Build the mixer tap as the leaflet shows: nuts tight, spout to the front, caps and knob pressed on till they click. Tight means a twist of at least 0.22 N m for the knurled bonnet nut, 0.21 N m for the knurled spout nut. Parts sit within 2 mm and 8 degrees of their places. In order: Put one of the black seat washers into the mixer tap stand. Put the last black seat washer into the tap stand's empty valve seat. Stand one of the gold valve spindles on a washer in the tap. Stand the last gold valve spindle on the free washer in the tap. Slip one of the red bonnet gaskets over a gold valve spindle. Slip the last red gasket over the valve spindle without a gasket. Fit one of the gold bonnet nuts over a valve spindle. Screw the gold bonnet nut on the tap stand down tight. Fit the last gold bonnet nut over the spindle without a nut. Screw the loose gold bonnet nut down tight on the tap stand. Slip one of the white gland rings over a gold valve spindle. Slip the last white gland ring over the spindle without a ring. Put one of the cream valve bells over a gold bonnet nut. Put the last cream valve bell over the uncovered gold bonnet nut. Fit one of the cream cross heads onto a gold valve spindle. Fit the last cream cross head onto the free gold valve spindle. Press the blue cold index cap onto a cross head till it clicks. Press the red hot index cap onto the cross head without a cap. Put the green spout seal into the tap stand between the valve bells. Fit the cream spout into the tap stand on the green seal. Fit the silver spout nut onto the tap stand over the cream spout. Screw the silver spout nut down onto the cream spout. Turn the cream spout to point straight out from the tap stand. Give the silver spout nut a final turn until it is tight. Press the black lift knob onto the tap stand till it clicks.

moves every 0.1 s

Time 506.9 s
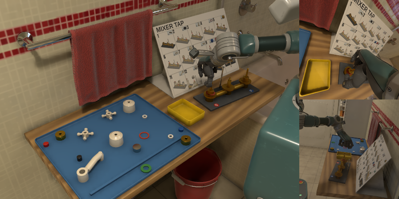C535 R549645484498600502482498598028t516517607i516576607m506544574r490540566l479539560e638590454

R464508470500498500500
R464508470500498500500
R465507470499498499500e461516516
R465507469499498499500e460514514
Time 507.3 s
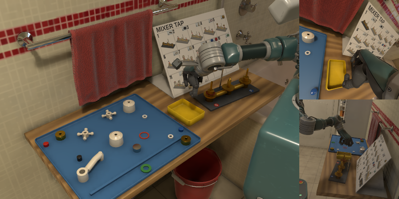C535 R535648472498600501479499598028t516517607i516576607m506544574r490540566l479539560e623598461

R466506470500498499500
R466507469500498500500
R465507470500498500500
R464507470500498499500
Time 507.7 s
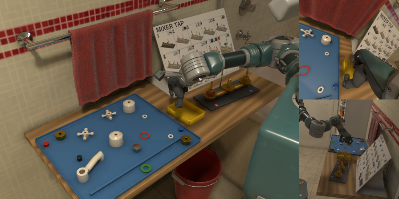C535 R521651461499600501476499597028t516517607i516576607m506544574r490540566l479539560e605604465

R465507470500497499500
R466508471i500501500
R468512473500498500500e459511497
R471518476e463505497
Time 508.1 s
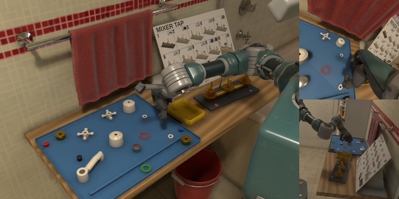C535 R506655449500600501473499596028t516517607i516577607m506544574r490540566l479539560e586610465

R476526481e471505496
R482529486
R487527489
R491521492
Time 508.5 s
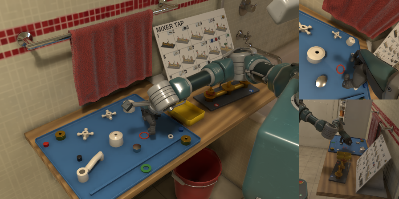C535 R498666443500600501473500596028t516517607i516577607m506544574r490540566l479539560e576614462

R494513495
R497508497
hold
hold
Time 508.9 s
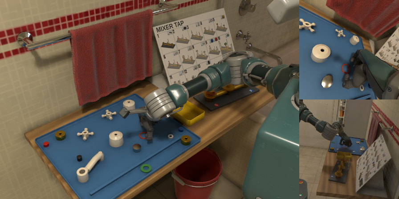C535 R497670442500600500473500596028t516517607i516577607m506544574r490540566l479539560e574616461

hold
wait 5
R500500498
R500502498
R500505498
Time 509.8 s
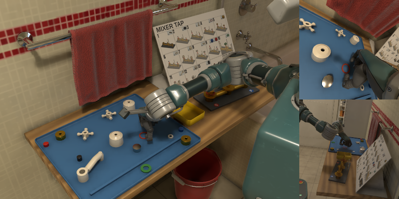C535 R497671442500600500473500596028t516517607i516577607m506544574r490540566l479539560e574616461

R500507499
R500508499
R500508499
R500506498
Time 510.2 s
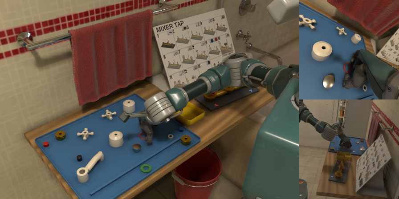C535 R497673442500600501473499596028t516517607i516577607m506544574r490540566l479539560e574617461

R500504498
hold
hold
Rt500504499i500497500
Rt500506499i500495500
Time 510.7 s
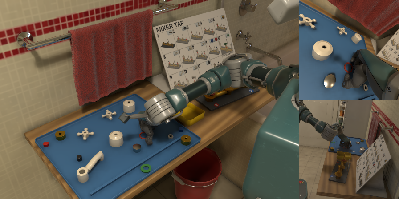C535 R496674442500600500473500596027t516518607i516577607m506544574r490540566l479539560e574618461

hold
Rt501503500i501495500
Ri501495501
hold
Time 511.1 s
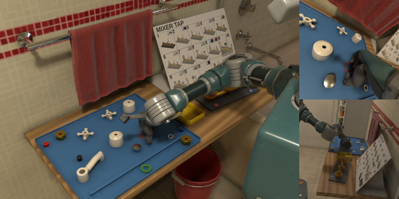C535 R496675442500600501473499596019t517523606i517570607m506544574r490540566l479539560e574618461

Rt499496500i500496500
Rt500499500i500499500
Rt500503499i500497499m500500498r500500499l500500499
Rt500505499m500500497r500500497l501500497
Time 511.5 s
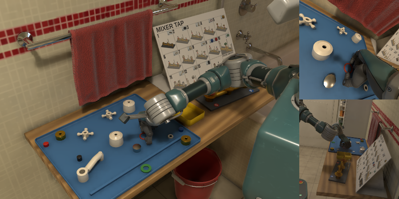C535 R496675442500600501473499596019t517522606i517567607m506544574r490540566l478539559e574618461

Ri500497499m500500497
Rm500500497r500500497l501501497
Rm500500497r500500497l501500497
Rm500500497
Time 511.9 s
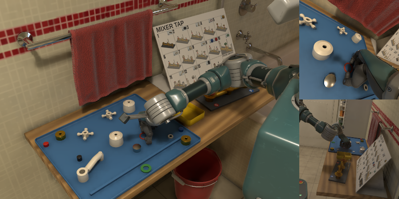C535 R496674442500600500473500596018t517523606i517569607m506544570r490540562l479539556e574618461

Rm500500497r500500497l500500498
hold
Rm500500497r500501498l500501499
hold
hold
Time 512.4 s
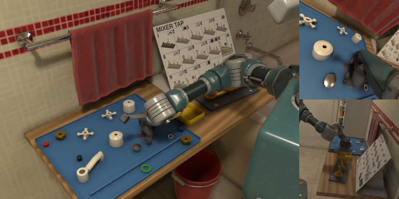C535 R496674442500600500473500596018t517523607i517569607m506544565r490541559l479540553e574618461

R500497500m500501499r500501499l500501499
R500493500
R501490499
R501489498
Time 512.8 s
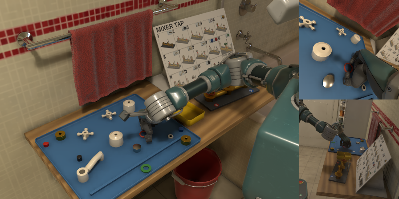C535 R497672442500600500473500596018t517524607i517569608m506545564r490542558l479541552e574617461

R501488499
R500488499e500490503
R500489499e499487504
R500490499e498487504
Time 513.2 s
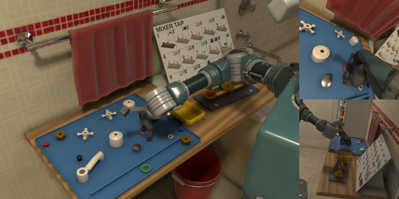C535 R497668442500600501473499596018t517524607i517569608m506545564r490542558l479541552e574613462

R500493499
hold
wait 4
R501500499
hold
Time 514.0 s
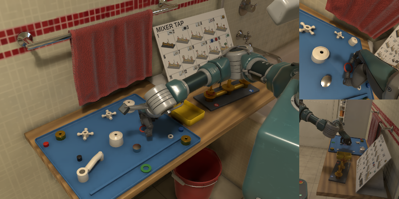C535 R497666442500600500473500596018t517524607i517569608m506545564r490542558l479541552e573612463

hold
R500500498
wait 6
R500496499
R501491499
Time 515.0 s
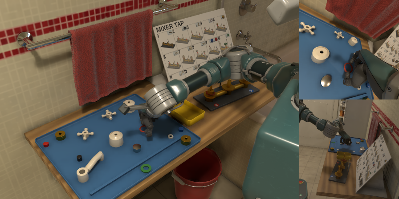C535 R497666442500600501473499596018t517524607i517569608m506545564r490542558l479541552e573612463

R501482499
R502476499
R506472503
R514473507
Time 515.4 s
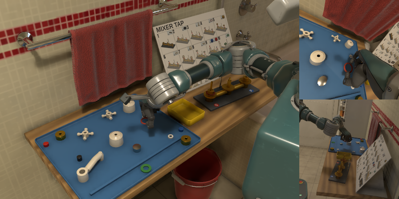C535 R498656443500600501473499596018t517524607i517569608m506545564r490542558l479541552e574608464

R525478514500501500500
R535485520
R540490523500502500500
R541491523500502500500
